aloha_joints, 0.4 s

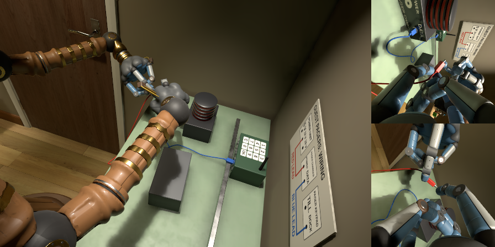R joints 63 32 -93 95 71 -47 27, 690 -10 208, 35 77 -53, 94 -28 22, 0, tips 0 35 115, 22 0 179, 0 -7 139, -23 0 178. L joints -28 8 39 86 62 -84 148, 668 53 177, 29 -88 -38, 83 4 56, 0, tips 0 -35 115, 11 1 178, 0 7 139, -10 1 178. Torso joints 595. Base. Camera 317 -643 832, 42 55 -72, 86 -49 13
[-0.484, 0.136, 0.686, 1.503, 1.087, -1.469, 2.575, 0.00, 0.000, -0.035, 0.115, 0.011, 0.001, 0.178, 0.000, 0.007, 0.139, -0.010, 0.001, 0.178, 1.093, 0.562, -1.620, 1.667, 1.242, -0.817, 0.471, 0.00, 0.000, 0.035, 0.115, 0.022, 0.000, 0.179, 0.000, -0.007, 0.139, -0.023, 0.000, 0.178, 0.595, 0.000, 0.000, 0.000]

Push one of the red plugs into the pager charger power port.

[-0.431, 0.195, 0.668, 1.501, 0.899, -1.522, 2.510, 0.00, 0.000, -0.034, 0.120, -0.001, 0.002, 0.171, 0.000, 0.013, 0.131, 0.002, 0.001, 0.171, 1.022, 0.672, -1.562, 1.661, 1.223, -0.833, 0.423, 0.00, 0.000, 0.034, 0.119, 0.023, 0.000, 0.179, 0.000, -0.013, 0.131, -0.023, 0.000, 0.178, 0.594, 0.000, 0.000, 0.000]
